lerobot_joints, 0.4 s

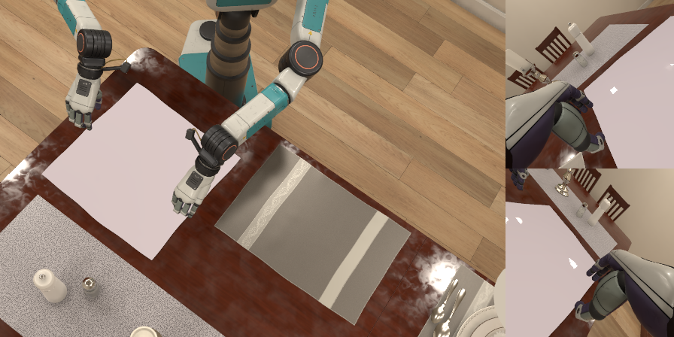R joints -29 59 42 131 46 -81 44, 377 -469 109, 0 0 -100, 88 -47 0, 52, tips 15 14 122, 21 81 123, 4 80 123, -12 81 120, -28 83 106. L joints 84 -13 -82 44 67 -52 11, 638 -241 79, 0 0 -100, -68 73 0, 51, tips 15 -14 122, 21 -81 123, 4 -80 123, -12 -81 120, -28 -83 106. Torso joints 321. Camera 1191 -333 1557, -38 18 -91, 17 98 12
{"right_j1.pos": -29.0, "right_j2.pos": 58.6, "right_j3.pos": 42.2, "right_j4.pos": 130.9, "right_j5.pos": 46.0, "right_j6.pos": -81.2, "right_j7.pos": 43.8, "right_grip.pos": 56, "right_thumb_x.pos": 15.1, "right_thumb_y.pos": 14.1, "right_thumb_z.pos": 122.2, "right_index_x.pos": 21.2, "right_index_y.pos": 81.4, "right_index_z.pos": 123.0, "right_middle_x.pos": 4.0, "right_middle_y.pos": 80.4, "right_middle_z.pos": 123.0, "right_ring_x.pos": -12.4, "right_ring_y.pos": 81.1, "right_ring_z.pos": 119.7, "right_little_x.pos": -27.8, "right_little_y.pos": 83.0, "right_little_z.pos": 106.1, "left_j1.pos": 83.7, "left_j2.pos": -12.6, "left_j3.pos": -82.2, "left_j4.pos": 43.7, "left_j5.pos": 67.1, "left_j6.pos": -51.7, "left_j7.pos": 11.3, "left_grip.pos": 55, "left_thumb_x.pos": 15.2, "left_thumb_y.pos": -14.3, "left_thumb_z.pos": 122.2, "left_index_x.pos": 21.1, "left_index_y.pos": -81.2, "left_index_z.pos": 123.0, "left_middle_x.pos": 4.1, "left_middle_y.pos": -80.3, "left_middle_z.pos": 123.0, "left_ring_x.pos": -12.4, "left_ring_y.pos": -81.4, "left_ring_z.pos": 119.7, "left_little_x.pos": -27.9, "left_little_y.pos": -83.4, "left_little_z.pos": 105.9, "t1.pos": 321.2}

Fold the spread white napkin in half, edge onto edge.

{"right_j1.pos": -25.4, "right_j2.pos": 60.5, "right_j3.pos": 31.4, "right_j4.pos": 129.0, "right_j5.pos": 35.3, "right_j6.pos": -84.5, "right_j7.pos": 60.8, "right_grip.pos": 36, "right_thumb_x.pos": 15.6, "right_thumb_y.pos": 21.7, "right_thumb_z.pos": 120.8, "right_index_x.pos": 21.2, "right_index_y.pos": 73.3, "right_index_z.pos": 122.4, "right_middle_x.pos": 4.1, "right_middle_y.pos": 75.1, "right_middle_z.pos": 122.5, "right_ring_x.pos": -12.4, "right_ring_y.pos": 78.7, "right_ring_z.pos": 119.8, "right_little_x.pos": -27.7, "right_little_y.pos": 79.5, "right_little_z.pos": 107.0, "left_j1.pos": 82.6, "left_j2.pos": -13.1, "left_j3.pos": -82.4, "left_j4.pos": 42.7, "left_j5.pos": 66.7, "left_j6.pos": -50.8, "left_j7.pos": 10.7, "left_grip.pos": 49, "left_thumb_x.pos": 15.2, "left_thumb_y.pos": -15.8, "left_thumb_z.pos": 122.2, "left_index_x.pos": 21.1, "left_index_y.pos": -77.2, "left_index_z.pos": 123.0, "left_middle_x.pos": 4.1, "left_middle_y.pos": -77.3, "left_middle_z.pos": 123.0, "left_ring_x.pos": -12.4, "left_ring_y.pos": -78.6, "left_ring_z.pos": 119.7, "left_little_x.pos": -27.9, "left_little_y.pos": -80.1, "left_little_z.pos": 107.1, "t1.pos": 320.8}
